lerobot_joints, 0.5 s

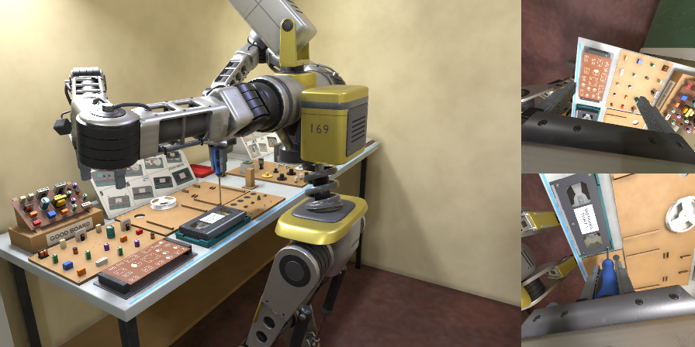R joints 118 14 -119 119 -74 59 4, 317 -24 967, 0 0 -100, 100 -1 0, 25. L joints 55 87 -41 122 96 -103 -55, 324 375 1042, 0 0 -100, 100 0 0, 110. Torso joints 436. Base. Camera -421 881 1304, 52 -80 -30, -84 -54 -2
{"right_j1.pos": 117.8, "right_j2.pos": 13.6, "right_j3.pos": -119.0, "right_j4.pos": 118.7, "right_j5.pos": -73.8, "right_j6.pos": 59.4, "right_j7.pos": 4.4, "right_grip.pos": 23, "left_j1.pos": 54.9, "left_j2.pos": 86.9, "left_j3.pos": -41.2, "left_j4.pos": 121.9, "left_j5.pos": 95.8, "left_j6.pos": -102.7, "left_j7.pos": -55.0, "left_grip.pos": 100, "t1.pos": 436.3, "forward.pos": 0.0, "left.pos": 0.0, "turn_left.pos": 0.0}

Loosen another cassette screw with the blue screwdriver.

{"right_j1.pos": 125.2, "right_j2.pos": 8.7, "right_j3.pos": -125.6, "right_j4.pos": 119.1, "right_j5.pos": -67.3, "right_j6.pos": 51.2, "right_j7.pos": 69.3, "right_grip.pos": 0, "left_j1.pos": 54.8, "left_j2.pos": 86.9, "left_j3.pos": -41.3, "left_j4.pos": 122.0, "left_j5.pos": 95.7, "left_j6.pos": -102.5, "left_j7.pos": -55.0, "left_grip.pos": 100, "t1.pos": 437.2, "forward.pos": 0.0, "left.pos": 0.0, "turn_left.pos": 0.0}
